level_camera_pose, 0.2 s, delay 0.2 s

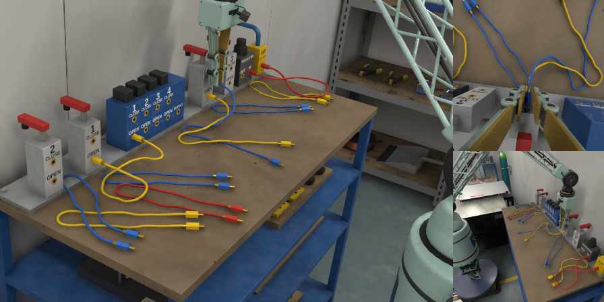R 29 710 1738, 0 100 0, -53 0 -85, 18. Base. Camera 823, 4 48 87, 100 -9 0
R507677684500600500447500415018 B500500500

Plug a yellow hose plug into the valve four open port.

R508677684500600500447500415030
